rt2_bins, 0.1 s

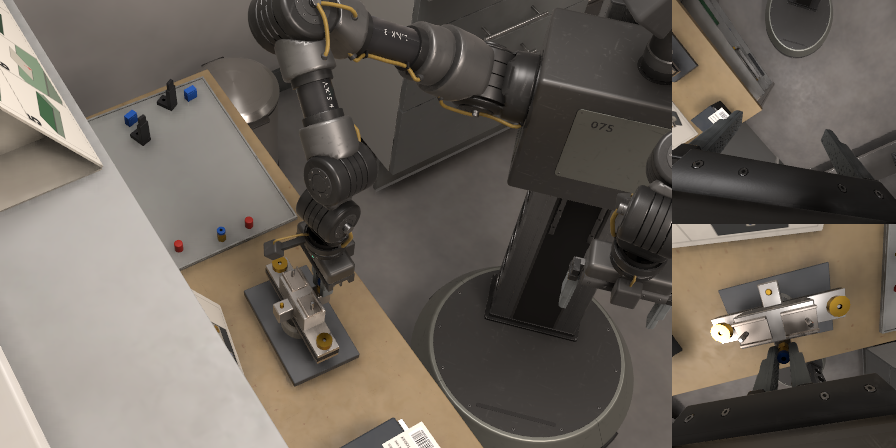R 395 -436 114, 0 0 -100, -73 -68 0, 15. L 457 -20 342, 0 0 -100, 0 100 0, 110. Base. Camera 1225 -267 1502, -56 -11 -82, -25 97 5

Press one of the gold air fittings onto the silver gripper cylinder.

0 128 128 128 128 128 128 185 128 128 128 128 128 128 0 128 128 128
